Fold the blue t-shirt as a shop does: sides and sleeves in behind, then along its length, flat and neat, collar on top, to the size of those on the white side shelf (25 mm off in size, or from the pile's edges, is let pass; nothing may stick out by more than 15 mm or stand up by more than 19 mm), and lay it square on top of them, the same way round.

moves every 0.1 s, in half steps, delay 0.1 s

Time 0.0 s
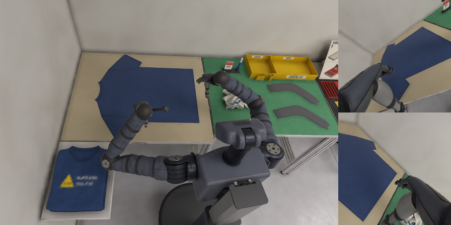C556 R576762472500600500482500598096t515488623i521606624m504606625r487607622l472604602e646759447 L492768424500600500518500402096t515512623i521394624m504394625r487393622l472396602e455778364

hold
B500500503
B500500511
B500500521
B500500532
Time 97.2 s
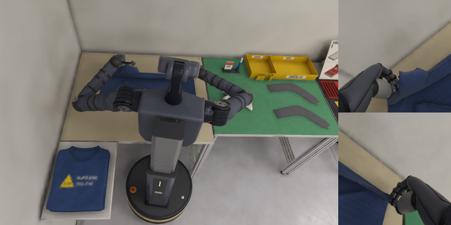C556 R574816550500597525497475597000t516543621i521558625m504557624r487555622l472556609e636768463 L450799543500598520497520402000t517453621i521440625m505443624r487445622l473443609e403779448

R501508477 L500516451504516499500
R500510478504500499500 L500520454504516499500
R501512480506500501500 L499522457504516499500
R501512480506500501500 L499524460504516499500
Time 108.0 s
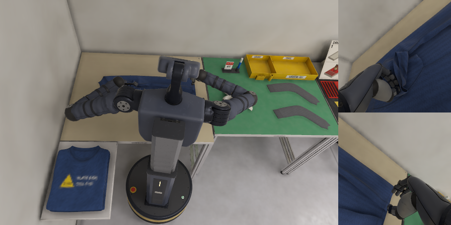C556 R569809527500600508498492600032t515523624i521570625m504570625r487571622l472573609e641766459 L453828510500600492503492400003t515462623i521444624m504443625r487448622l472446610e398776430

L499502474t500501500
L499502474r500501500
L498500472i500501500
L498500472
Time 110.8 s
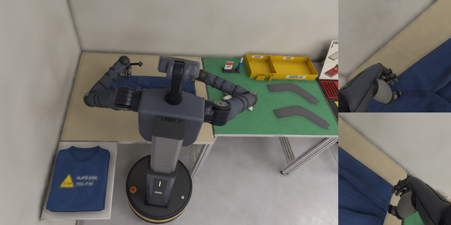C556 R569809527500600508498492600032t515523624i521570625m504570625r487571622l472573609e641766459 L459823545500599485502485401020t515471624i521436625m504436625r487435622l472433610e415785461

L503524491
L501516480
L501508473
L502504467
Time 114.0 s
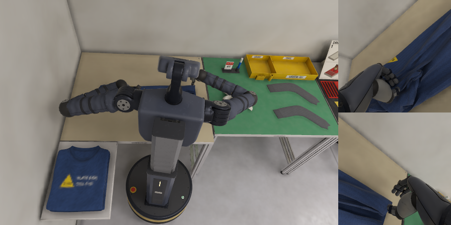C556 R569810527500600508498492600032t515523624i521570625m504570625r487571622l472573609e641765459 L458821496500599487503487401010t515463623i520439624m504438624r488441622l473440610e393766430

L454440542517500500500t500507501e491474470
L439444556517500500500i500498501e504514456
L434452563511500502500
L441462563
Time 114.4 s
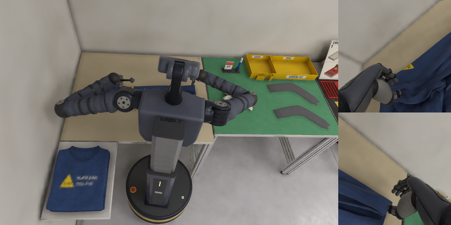C556 R569809527500600508498492600032t515523624i521570625m504570625r487571622l472573609e641766459 L447808507500600499503499400020t515471624i521436625m504436625r488435622l473434610e391760425

L464478542
L489492515
hold
hold
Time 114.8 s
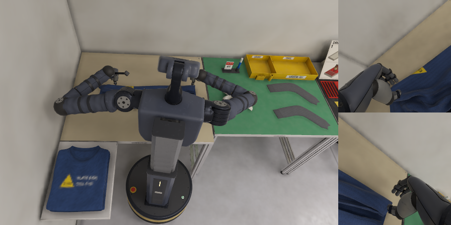C556 R569810528500600508498492600032t515523624i521570625m504570625r487571622l472573609e641766459 L441804514500600500502500400020t515471624i521436625m504435625r488435622l473434610e390758426

hold
hold
R500496500 L500498500
R500484500e500482500 L500484500e502484499
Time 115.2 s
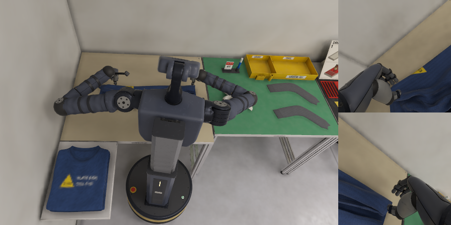C556 R569809527500600508498492600032t515523624i521570625m504570625r487571622l472573609e641766459 L441804514499600500502500400020t515471624i521436625m504435625r488435622l473434610e390758426

R500468500e500466500 L500466500e500464500
R500456500e500458500 L500456500e500456500
R501456497e500458500 L502456499e499458498
R500460500e500458500 L500460500e501458497
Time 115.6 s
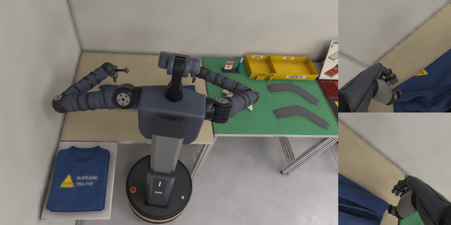C556 R569801527500600508498492600032t515523624i521570625m504570625r487571622l472573609e641759459 L441796514500600500502500400020t515471624i521436625m504435625r488435622l473434610e390752426

R500474500e500470500 L500474500e501468497
R500490500 Le499486498
hold
hold
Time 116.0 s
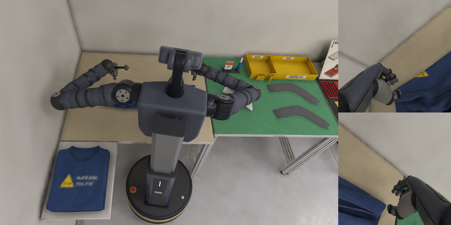C556 R569797527500600508498492600032t515523624i521570625m504570625r487571622l472573609e641753459 L441792514500600500502500400020t515471624i521436625m504435625r488435622l473434610e390745426

hold
hold
R502506496 L506506491497500499500t500501500i500499500m500499500r500499500l500499500
R504514495t500499500i500501500m500501500l500501500 L511516485494502499500t500502500i500497500m500498500r500497500l500497500
R505518497497500499500 L515522480493504500500
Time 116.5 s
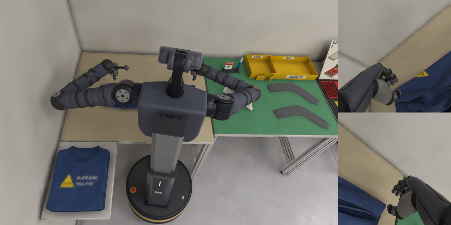C556 R570798527500600508498492600032t515523624i521570625m504570625r487571622l472573609e641753459 L441792513500600499502499400020t515471624i521436625m504435625r488435622l473433610e390745426

R505520497m500501500r500501500 L519526475493504500500t500503500i500497500m500497500r500497500l500496500
R505524494498500501500 L520530472492504498500
R507526493498500501500t500499500i500501500m500501500r500501500l500501500 L520532469490504500500t500504500i500497500m500496500r500497500l500496500
R507528495497500499500 L522532468488506501500e496486512
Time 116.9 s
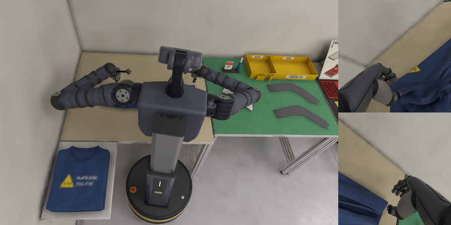C556 R571803526500600506498494600034t515523624i521571625m504571625r487572622l472574609e642755456 L446799507500600492499492400027t515474624i521432625m504432625r488431622l473429610e390745427

R507528495497500499500 L523534467488506501500t500504500i500496500m500496500r500496500l500497499e495484513
R507528495497500499500 L523536467490504500500m500498500
R507528495496500501500 L521534466492502498500l500499500
R504528495 L519534465497498499500
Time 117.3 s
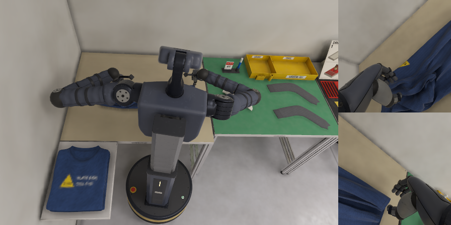C556 R572808525500600504498496600035t515522624i521572625m504572626r487572622l472574609e642757455 L450806500499599485496485401035t515478624i521428625m504428625r488427622l473426609e390743429

R504526495 L519532465500494500500
R504524495497500499500 L519528468502492499500
R505524497 L516526470504492499500
R502520499498500501500 L513524474503494501500
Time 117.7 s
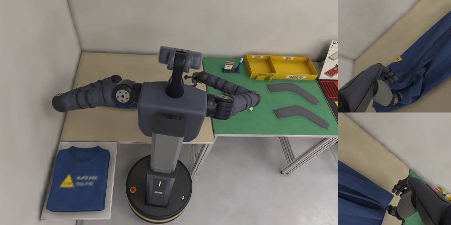C556 R573814524500600502497498600035t515522624i521572625m504572626r487572622l472574609e642759454 L455813493500599485499485401036t515479624i521427625m504428625r487427622l472425609e392749425

R502516499498500501500 L510518479501496502500
L506510488500498500500
L502504496
R500500500
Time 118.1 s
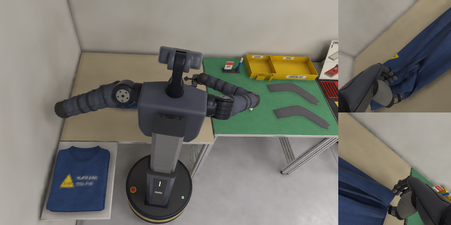C556 R573818523500600500497500600035t515522624i521572625m504572626r487572622l472574609e641760453 L457817488500599486502486401036t515479624i521427625m504428625r487427622l472425609e394754421

hold
hold
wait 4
L508512490508500502500
L515522480516500501500
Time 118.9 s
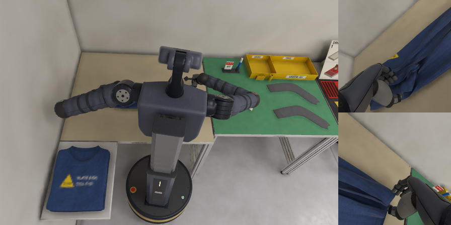C556 R573818524500600500497500600035t515522624i521572625m504572626r487572622l472574609e641760453 L457817488500599487502487401036t515479624i521427625m504428625r487427622l472425609e394754421

R499498498 L514526478514500500500
L510526483512500499500
L506526488510500500500
L503524493508500502500e512514475
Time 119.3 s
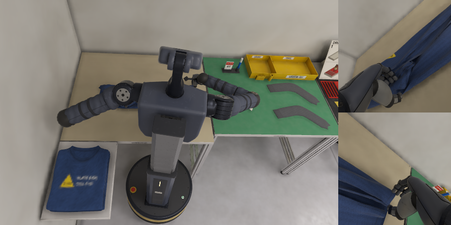C556 R573818523500600500498500600035t515522624i521572625m504572626r487572622l472574609e641760453 L460823484500600497502497400036t515479624i521427625m504428625r487427622l472425609e398760411

L502520496e507510485
L502516499502500499500i500501500r500504500l500503500e505506494
Lt500495500i500503500m500501500r500506500l500506500e502502499
L499502503t500497500i500504500m500503500r500504500l500502500
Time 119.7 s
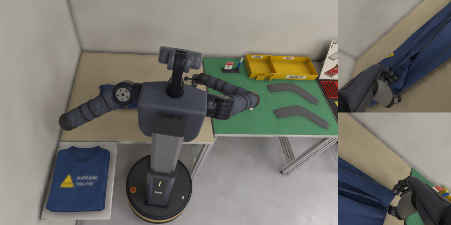C556 R573818523500600500497500600035t515522624i521572625m504572626r487572622l472574609e641760453 L460827484500600500502500400035t515479624i521428625m504428625r488429622l472427609e400762408

Lt500499500i500501500m500501500r500504500l500504500
L499500503t500495499i500503499m500502499r500504500l500504500
L499500503t500498500i500504500m500503500r500503500l500503500
Lt500497500i500504500m500504500r500504500l500504500
